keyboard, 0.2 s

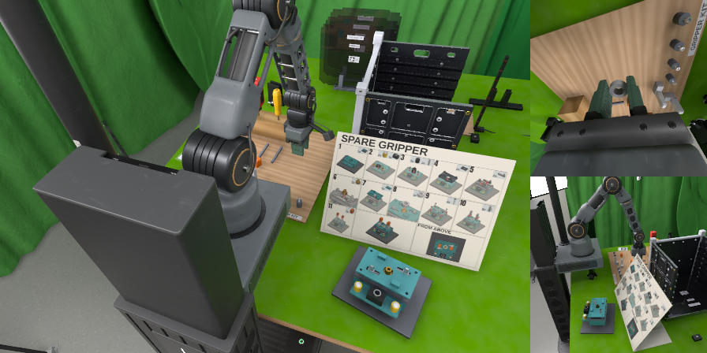R 59 714 825, 1 100 1, -48 1 -88, 26. Base. Camera 851, -5 71 70, 100 7 0

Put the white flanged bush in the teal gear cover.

> d8 r44 s15 q5 x26
